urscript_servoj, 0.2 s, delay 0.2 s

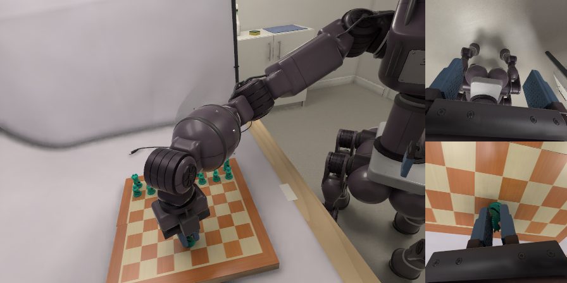R joints 90 51 -29 50 57 -96 123, 883 -390 53, 1 0 -100, -91 42 0, 15. L joints 99 42 -63 127 -103 102 -77, 525 4 100, 0 0 -100, 0 -100 0, 94. Torso joints 89. Camera 1070 -142 476, -65 -52 -55, -57 81 -10
servoj([1.5768, 0.8900, -0.5082, 0.8665, 1.0002, -1.6770, 2.1523]) # right
rq_move(214) # right
servoj([1.7351, 0.7348, -1.1000, 2.2079, -1.7936, 1.7733, -1.3443]) # left
rq_move(0) # left
set_torso([0.089])

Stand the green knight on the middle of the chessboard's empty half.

servoj([1.5744, 0.8880, -0.5064, 0.8637, 0.9981, -1.6718, 2.1585]) # right
rq_move(105) # right
